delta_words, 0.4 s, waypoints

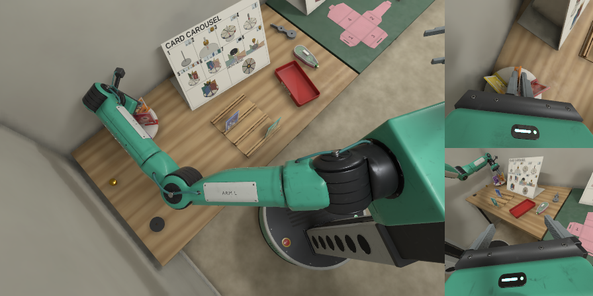R 710 730 613, -94 35 5, 7 5 100, 110. L -318 879 481, 25 88 41, 85 0 -52, 8. Base. Camera 1767, 0 95 32, 100 0 0

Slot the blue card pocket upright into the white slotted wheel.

R right 0 tipaway 0 L up 12 open 14 B500500500
